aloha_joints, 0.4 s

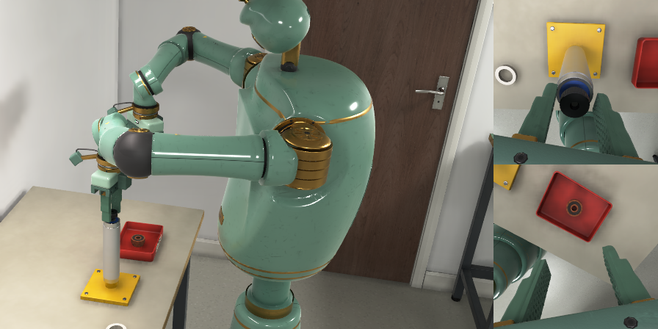R joints 93 62 -99 132 117 -101 72, 329 -242 272, 0 0 -100, 50 -87 0, 54. L joints 93 4 -106 88 118 -88 84, 404 -37 224, 0 0 -100, -43 -90 0, 38. Torso joints 491. Base. Camera 349 1385 1056, -16 -89 -43, -99 13 9
[1.625, 0.071, -1.852, 1.540, 2.052, -1.535, 1.465, 0.34, 1.630, 1.074, -1.723, 2.302, 2.043, -1.768, 1.255, 0.49, 0.491, 0.000, 0.000, 0.000]

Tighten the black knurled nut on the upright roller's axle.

[1.689, 0.050, -1.927, 1.543, 2.089, -1.450, 1.957, 0.00, 1.630, 1.075, -1.723, 2.302, 2.043, -1.767, 1.253, 0.49, 0.491, 0.000, 0.000, 0.000]
